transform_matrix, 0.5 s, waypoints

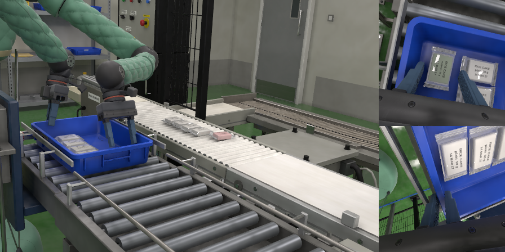R 547 141 74, 23 -29 -93, 97 0 24, 12. L 809 263 66, 45 -2 -90, -3 -100 1, 63. Camera 1888 -350 481, -75 60 -28, 61 79 6
right matrix: 0.073 0.971 0.228 0.547 0.957 -0.004 -0.289 0.141 -0.280 0.239 -0.930 0.074; gripper: 0.012
left matrix: 0.895 -0.032 0.445 0.809 -0.024 -0.999 -0.024 0.263 0.446 0.010 -0.895 0.066; gripper: 0.063

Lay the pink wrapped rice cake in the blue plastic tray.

right matrix: 0.074 0.971 0.226 0.547 0.959 -0.007 -0.283 0.139 -0.273 0.238 -0.932 0.073; gripper: 0.000
left matrix: 0.903 0.143 0.404 0.802 0.147 -0.989 0.021 0.317 0.403 0.040 -0.914 0.134; gripper: 0.066
